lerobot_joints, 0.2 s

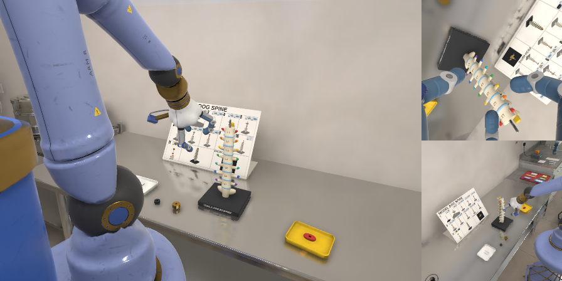R joints 47 -14 35 137 7 18 3, 454 -79 266, 56 -20 -80, 76 -25 60, 58, tips 0 -45 146, 28 16 135, -28 17 135. Torso joints 530. Base. Camera -270 -190 525, 93 8 -35, 10 -99 4
{"j1.pos": 46.6, "j2.pos": -13.8, "j3.pos": 35.1, "j4.pos": 136.9, "j5.pos": 7.2, "j6.pos": 18.4, "j7.pos": 2.9, "grip.pos": 41, "thumb_x.pos": 0.0, "thumb_y.pos": -45.1, "thumb_z.pos": 146.2, "index_x.pos": 28.1, "index_y.pos": 16.4, "index_z.pos": 135.0, "middle_x.pos": -28.4, "middle_y.pos": 16.5, "middle_z.pos": 135.3, "t1.pos": 530.3, "forward.pos": 0.0, "left.pos": 0.0, "turn_left.pos": 0.0}

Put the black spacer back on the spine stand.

{"j1.pos": 52.2, "j2.pos": -8.8, "j3.pos": 46.8, "j4.pos": 133.3, "j5.pos": -0.2, "j6.pos": 25.6, "j7.pos": 14.4, "grip.pos": 29, "thumb_x.pos": 0.0, "thumb_y.pos": -32.7, "thumb_z.pos": 134.3, "index_x.pos": 22.6, "index_y.pos": 12.9, "index_z.pos": 132.2, "middle_x.pos": -23.4, "middle_y.pos": 13.5, "middle_z.pos": 132.2, "t1.pos": 530.3, "forward.pos": 0.0, "left.pos": 0.0, "turn_left.pos": 0.0}
